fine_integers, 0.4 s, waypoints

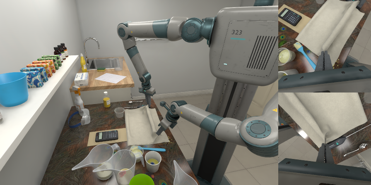R -30 -542 864, -20 4 -98, -7 -100 -3, 3. L 227 -318 865, -6 -41 -91, -99 11 2, 3. Camera 862 -38 1508, -73 -50 -46, -56 83 0
-3025,-54233,86373,-30872,1041,3193,311,22655,-31810,86504,18673,-20701,3778,274

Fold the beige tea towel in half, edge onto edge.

-3946,-53430,85596,-30921,1054,3237,0,21929,-30857,85743,18714,-20738,3785,478
